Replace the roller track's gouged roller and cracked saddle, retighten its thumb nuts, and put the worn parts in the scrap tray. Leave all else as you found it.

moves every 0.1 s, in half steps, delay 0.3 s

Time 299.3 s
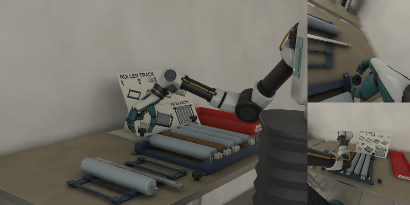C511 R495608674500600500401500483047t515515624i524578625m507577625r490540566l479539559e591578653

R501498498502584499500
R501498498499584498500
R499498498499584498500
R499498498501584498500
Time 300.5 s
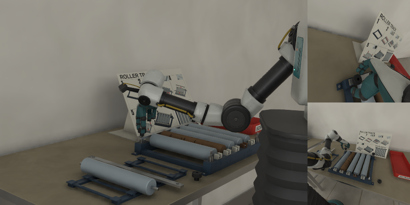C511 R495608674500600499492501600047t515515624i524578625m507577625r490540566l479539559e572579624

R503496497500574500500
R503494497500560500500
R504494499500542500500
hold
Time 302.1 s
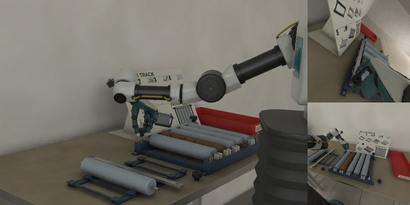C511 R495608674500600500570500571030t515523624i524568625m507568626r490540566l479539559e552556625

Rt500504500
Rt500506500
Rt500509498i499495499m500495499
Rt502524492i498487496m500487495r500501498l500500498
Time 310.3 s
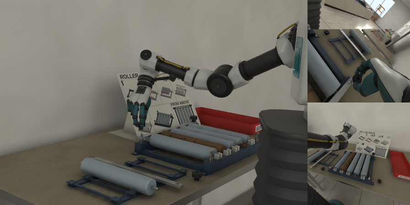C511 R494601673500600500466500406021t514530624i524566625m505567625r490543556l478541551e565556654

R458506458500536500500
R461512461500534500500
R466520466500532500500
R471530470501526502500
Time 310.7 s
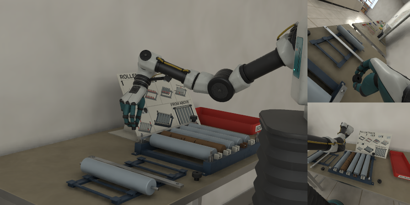C511 R487601666500600500447500415022t514530624i525566625m506567625r490543556l478541551e566559651

R477540475502520501500t507539481
R484548479502516501500
R487550483500512500500
R493554489500508500500
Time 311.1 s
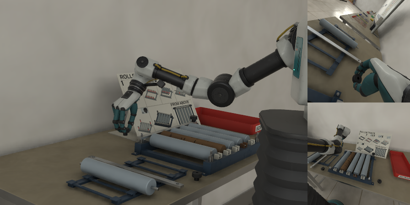C511 R480606660500600499432500427022t513530624i525566625m507568625r490543556l478541551e565563646

R497550495
R501544498t508539481
R503534497
R503524497
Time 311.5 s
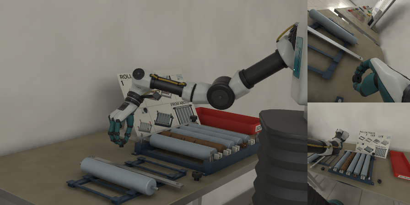C511 R477617658501600500426500432022t514530624i525566625m507568625r490543556l478541551e564564642

R501516498
R501512498
R501508498
hold
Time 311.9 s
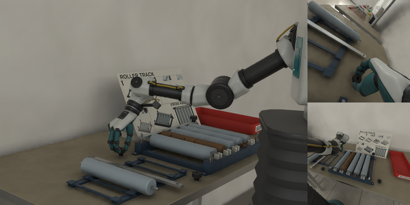C511 R477624658500600500426500432022t516529624i525566625m507567625r490543556l478541551e563564640

hold
hold
Rt503521493i497488497m499490497
Rt499500500i500499500m500499500
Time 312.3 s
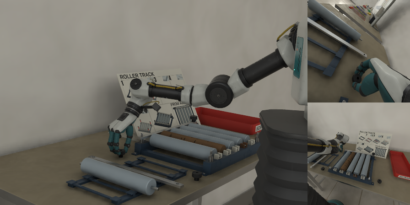C511 R477625658500600500426500432022t517529624i525566625m507567625r490543556l478541551e562563640

Rt500498500i500502500m500502500
R504498499t500497500i500504500m501504500
R504482499t500489500i500510500m500511500r500499502l500499501
R504460499t499485500i499514500m500516500r501497503l501498505
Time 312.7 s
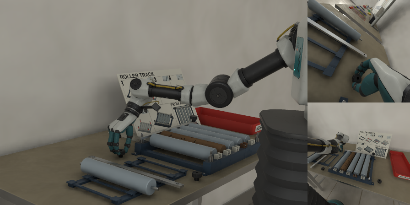C511 R477625658500600500426500432025t517527625i526567626m507567625r490543556l478541551e562563640

R503444497t499489500i499508500m499509500r500499505l500499504
R503442497t499496500m499501500r500499503l500499503
R503444497t499501500i499499500r500501504l500499504
R501448498r500501504l501499504
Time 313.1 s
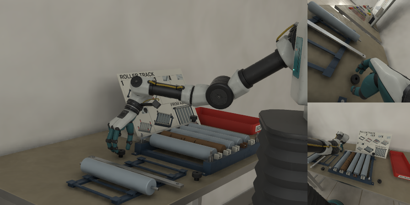C511 R477622658500600500426500432049t516515625i525579626m507581625r490541558l478540554e563564641

R501464498
Rr500500502
Rl500500501
Rr500499501
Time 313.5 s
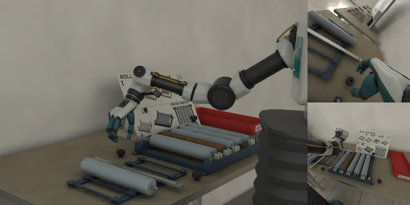C511 R477612658500600500426500432049t515515625i524579626m506579625r490542563l479539558e564565642

hold
Rr500499501
hold
R506484498500504500500
R511462501500508500500
R521440509500518500500
R532426518500530500500
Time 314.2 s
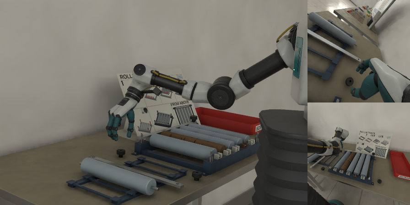C511 R477611658500600500426500432049t515515625i524579626m506579625r490540566l478539560e564564642

R543432530500544500500
R552452538500556500500
R556472545500562500500
R559480548500566500500
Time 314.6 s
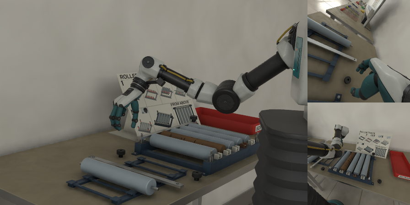C511 R481600661500600500417500444049t515515625i524579626m506579625r490540566l478539560e569568645

R559480550500566500500
R557480549500566500500
R557478549500566500500
R557478549500566500500
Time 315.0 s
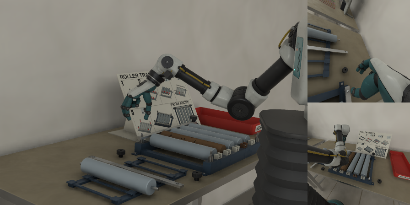C511 R492595670500600500402500482049t515515625i524579626m506579625r490540566l478539560e584574652

R557478551499566498500
R555478551499566498500
R549480545500560500500
R540486535500548500500
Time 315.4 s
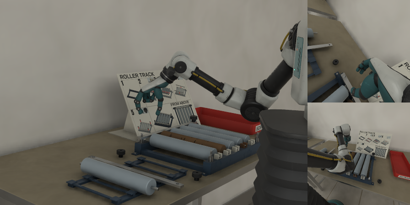C511 R502591680499600500403499524049t515515625i524579626m506579625r490540566l479539560e596576658

R528490521500532500500
hold
R504496501501504498500
hold
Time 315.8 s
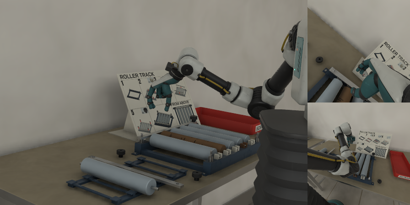C511 R511589688499600500418500558049t515515625i524579626m506579625r490540566l479539560e603575662

hold
R501498498500500500500 B500499499
B498495489
B495487473
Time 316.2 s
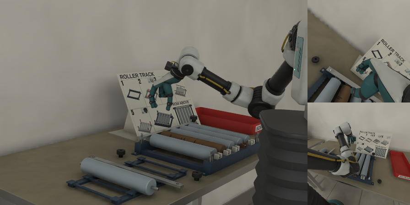C511 R512588689500600500421500561049t515515625i524579626m506579625r490540566l479539560e603575662

B493481461
B493481461
B496487474
hold
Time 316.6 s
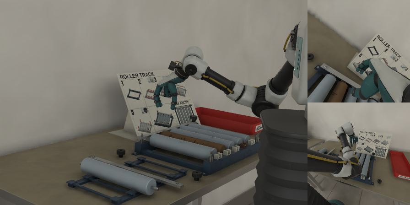C511 R520588697500600500424500565049t515515625i524579626m506579625r490540566l479539560e608575665

hold
hold
hold
hold
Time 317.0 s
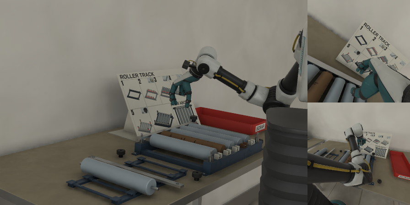C511 R532588709500600499428500569049t515515625i524579626m506579625r490540566l479539560e619575671

hold
hold
hold
hold
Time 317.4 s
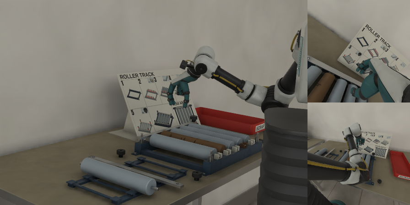C511 R530588707500600500428500569049t515515625i524579626m506579625r490540566l479539560e618575671

hold
hold
R506500507500512500500
R511502518500526500500
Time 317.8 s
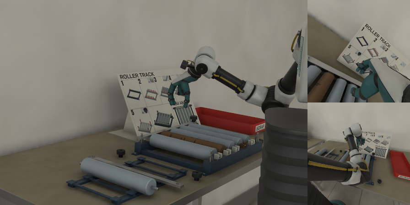C511 R531588707500600500428500569049t515515625i524579626m506579625r490540566l479539560e618575671

R518504530500544500500
R521506538500556500500
R522508544502564499500
R522508544502564499500
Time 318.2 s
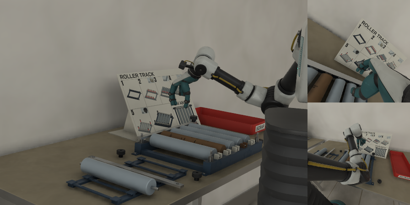C511 R532589710500600500436500577049t515515625i524579626m506579625r490540566l479539560e618575670

R525508545502564499500
R526508545500564500500
R526508545500566500500
R526508545502566499500
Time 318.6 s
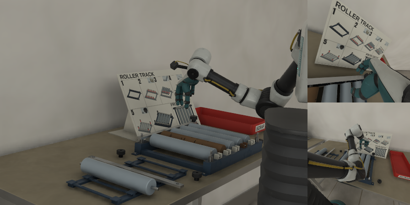C511 R536591718500600500471500596049t515515625i524579626m506579625r490540566l479539560e612577668

R526508545501566498500
R525508545501564498500
R525506545500564500500
R524508543500562500500
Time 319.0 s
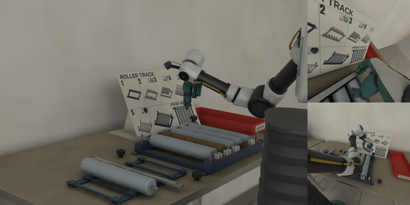C511 R541594728500600500515500599049t515515625i524579626m506579625r490540566l479539560e605575667

R526506543502564499500
R526506543502564499500
R522504536502552499500
R517502524500538500500
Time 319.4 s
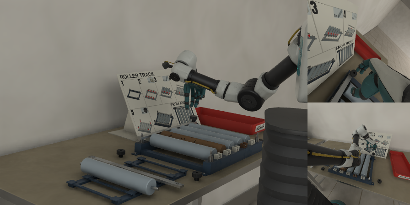C511 R545596737500600499554501584049t515515625i524579626m506579625r490540566l479539560e596569668

R511500511500522500500
hold
hold
hold
